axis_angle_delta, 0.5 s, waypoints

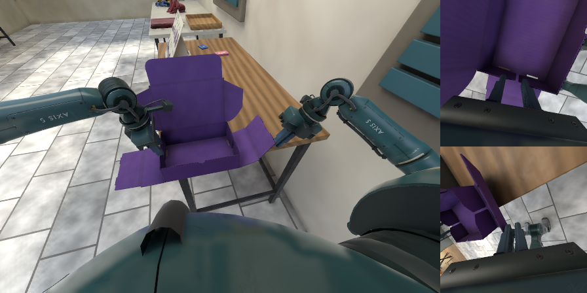R 406 -291 863, 13 44 -89, -23 -86 -46, 8. L 487 88 859, 12 -14 -98, -99 -3 -11, 33. Base. Head -14 49. Camera 104 -20 1254, 64 -16 -75, -25 -97 0

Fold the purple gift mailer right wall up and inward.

right position: 1.2 8.7 4.1; rotation: -0.66 0.12 0.74 15.5; gripper: 4.0
left position: -0.1 0.1 -0.6; rotation: 0.42 0.82 -0.38 0.5; gripper: 3.4
base: 0.0 0.0 0.0
